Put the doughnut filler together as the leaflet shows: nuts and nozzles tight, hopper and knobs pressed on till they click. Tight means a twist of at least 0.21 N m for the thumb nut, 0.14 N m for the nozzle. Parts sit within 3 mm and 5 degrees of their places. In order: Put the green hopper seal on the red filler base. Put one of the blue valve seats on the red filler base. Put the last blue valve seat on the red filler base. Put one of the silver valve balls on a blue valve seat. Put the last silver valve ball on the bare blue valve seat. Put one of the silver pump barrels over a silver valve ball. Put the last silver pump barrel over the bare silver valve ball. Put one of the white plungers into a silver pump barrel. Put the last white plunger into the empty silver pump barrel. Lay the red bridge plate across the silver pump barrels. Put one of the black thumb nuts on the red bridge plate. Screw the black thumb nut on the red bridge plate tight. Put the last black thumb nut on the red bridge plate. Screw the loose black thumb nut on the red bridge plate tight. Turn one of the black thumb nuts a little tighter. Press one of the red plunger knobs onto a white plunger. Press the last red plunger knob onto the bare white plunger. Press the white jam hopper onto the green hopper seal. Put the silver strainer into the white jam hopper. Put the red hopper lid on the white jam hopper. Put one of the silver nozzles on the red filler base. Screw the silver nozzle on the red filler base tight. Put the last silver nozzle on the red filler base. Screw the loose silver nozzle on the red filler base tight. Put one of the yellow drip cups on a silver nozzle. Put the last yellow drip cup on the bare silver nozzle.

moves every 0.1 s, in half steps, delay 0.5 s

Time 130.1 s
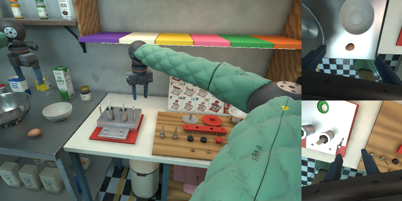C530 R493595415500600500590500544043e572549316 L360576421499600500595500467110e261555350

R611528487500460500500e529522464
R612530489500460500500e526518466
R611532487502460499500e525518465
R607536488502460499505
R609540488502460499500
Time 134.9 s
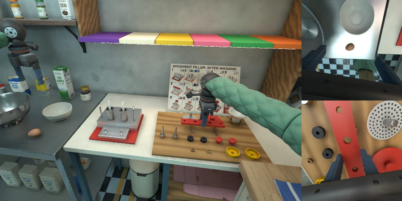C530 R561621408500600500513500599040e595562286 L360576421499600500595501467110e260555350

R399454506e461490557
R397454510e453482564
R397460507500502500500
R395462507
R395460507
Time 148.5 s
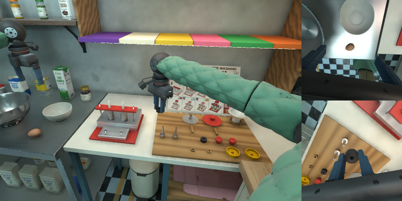C530 R504600403500600500428501570028e583553305 L360576421499600500595501467110e261555350

R390480526500444500500e416492572
R388484526501442502500
R386488527501442502500
R386496527501442502500
R395506526502446499500e405508560
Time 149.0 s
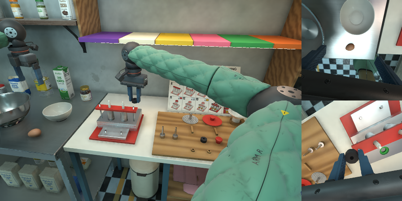C530 R476593410500600499404500527028e566550322 L360576421499600500595500467110e261555350

R405516524503450501500e411512554
R427526517503462501500e431516538
R452532510501474502500
R478530503500486500500
R491522501
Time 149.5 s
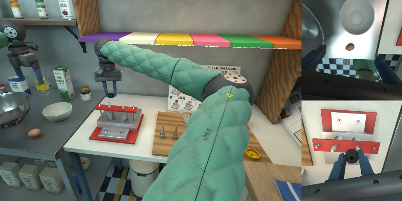C530 R447592418500600499403500476028e544549338 L360576421499600500595500467110e261555350

R499512498
hold
hold
R499502498
R499508498
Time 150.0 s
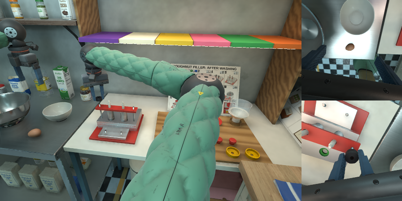C530 R435600421500600500410500456028e535552343 L360576421499600500595500467110e261555351

R501512497
R502510496
R502508496
R501506497
R501506497
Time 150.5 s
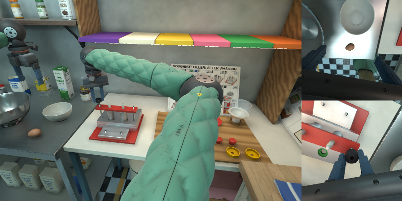C530 R434601421500600500410500456028e534553343 L360576421499600500595500467110e261555351

R501504497
R502504496
hold
hold
hold
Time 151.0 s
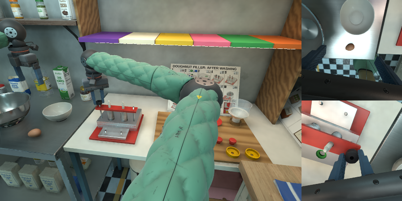C530 R435604421500600500410500456028e534555343 L360576421499600500595500467110e261555351

hold
hold
hold
R502494496
hold
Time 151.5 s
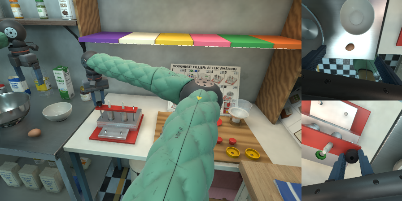C530 R435605421500600500410500456028e535556343 L360576421499600500595500467110e261555351

hold
R501498497
hold
hold
R501498497
R501502497
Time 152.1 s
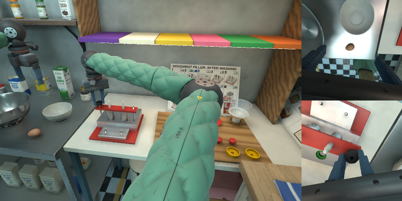C530 R435605421500600500410500456028e535555343 L360576421499600500595500467110e261555351

R502506496
R502506496500524500500
R502502496501566502500e490506507
R499500496500602500500 Le508500509
R499500496500616500500e489502505
R499500496500614500500
R499500496500616500500
R499500496500616500500e489502505
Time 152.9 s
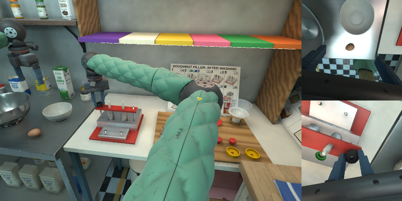C530 R435606421500600500406500466028e535556343 L360576421499600500595500467110e261555351

R501500497500614500500
R501500497500618500500
R501500497500614500500e489504505
R501500497500616500500
R501500497500616500500
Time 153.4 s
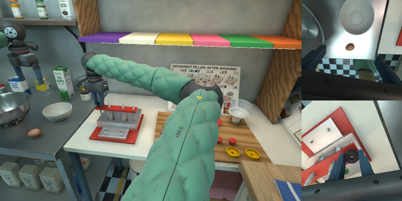C530 R435606421500600500421500561028e535555343 L360576421499600500595500467110e261555351

R501500497500618500500e489504505
R501500497500614500500
R502500496500616500500
R502500496500616500500e491502504
R502500496500614500500
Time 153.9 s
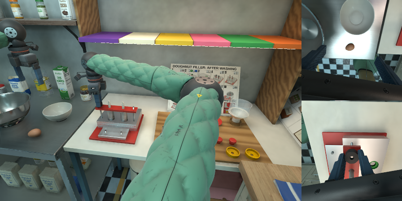C530 R434606421500600500511500599028e535554343 L360576421499600500595500467110e261555351

R502500496500614500500
R502500496500614500500e489502505
R502500496500616500500
R502500496500616500500
R502500496500616500500e487506509
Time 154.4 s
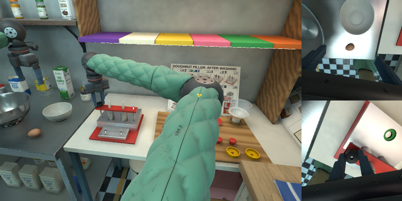C530 R434607421500600500591500542028e535552343 L360576421499600500595500467110e261556351

R502500496500614500500
R502500496500614500500e489496505
R502500496500614500500
R501500494500616500500
R501500494500592500500e489500505
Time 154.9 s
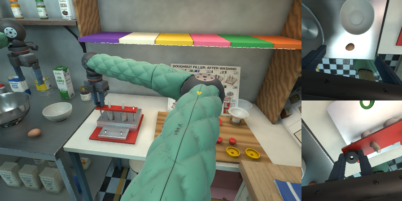C530 R435607422500600500583500444028e535552343 L360576421499600500595500467110e261555351

R501500494500546500500
hold
hold
R501500497500500500500
hold
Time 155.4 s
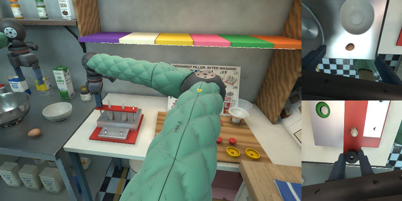C530 R435607421500600500497500400028e535549343 L360576421499600500595500467110e261555351

R501498497500500500515
R499498496500500500511
R499498496500474500500
R501496497500430500500
R501496497500396500500e487518509
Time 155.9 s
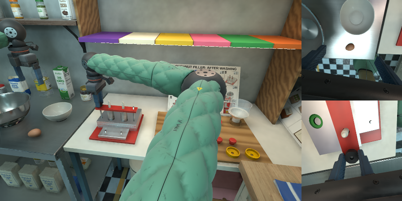C530 R435607421500600500485500401028e535549343 L360576421499600500595500467110e261556351

R501496497500384500500
R501496497500384500500e487516509
R502498496500382500500
R501496497500382500500e489510505
R501500497500382500500
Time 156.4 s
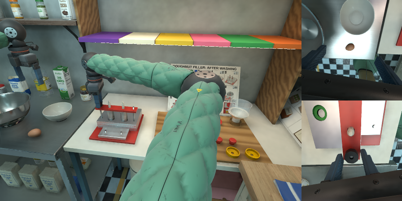C530 R435607421500600500527500404039e535550343 L360576421499600500595500467110e261555351

R502496499500384500500e489510505
R502494499500384500500
R502496496500382500500
R501498494500384500500e487518509
R502498496500382500500
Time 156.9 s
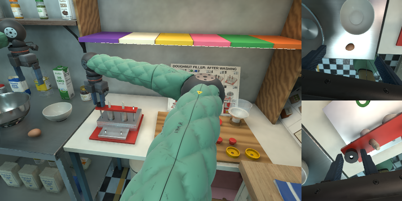C530 R434607421500600500597500474039e535552343 L360576421499600500595500467110e261556351

R501496497500386500500e489506505
R501498497500384500500
R502494499500384500500
R502496499500382500500e489510505
R501498497500384500500
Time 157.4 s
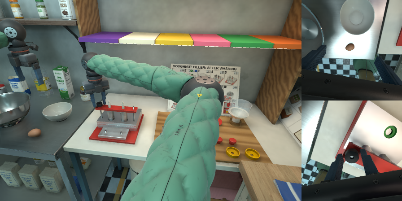C530 R435607421500600500572500570039e535554343 L360576421499600500595501467110e261554351

R501496497501382502500e488510508
R501496497501382502500 Le503496505
R502496496500382500500
R501502494500384500500e487512506
R499496498500384500500
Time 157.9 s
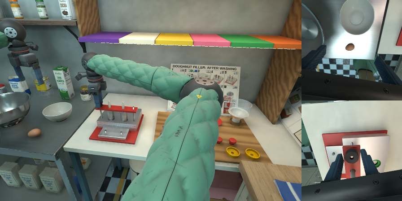C530 R435607421500600500477501597039e535555343 L360576421499600500595500467110e261556351

R501496497500402500481
R501496497500448500500
R502496496
hold
hold
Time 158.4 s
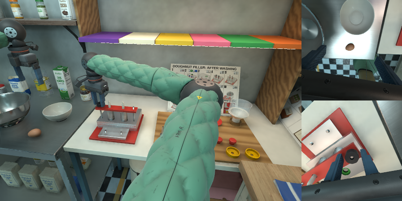C530 R435607421500600500404500529039e535556343 L360576421499600500595500467110e261556351

hold
R501496497501522502490
R501498497501564502500e491500504
R501498497500600500500 Le508502509
R501498497500616500500
R501498497502618499500
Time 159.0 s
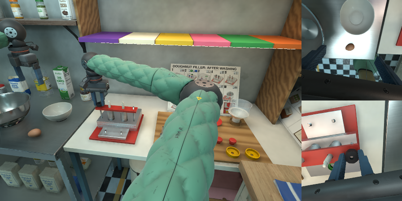C530 R435607421501600500400501506028e535556343 L360576421499600500595500467110e261556351

R501498497502616499500
R501496497500616500500
R501496497501616502500e491506504
R501496497501618502500 Le507498507
R502496496500616500500
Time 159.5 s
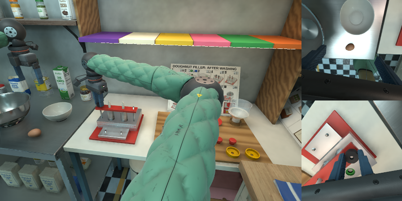C530 R435607421500600500435501576028e535554343 L360576421499600500595500467110e261555351

R501496497500618500500
R501496497500616500500
R501496497500618500500e489502505
R501496497500616500500
R502498496500618500500
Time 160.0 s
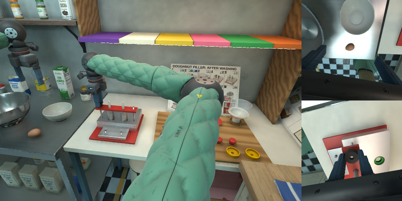C530 R435607421500600500533500594028e535553343 L360576421499600500595500467110e261555351

R502498496500618500500e489502505
R501498497500616500500
R499498496500616500500
R499498496500616500500e487500506
R501498494500618500500
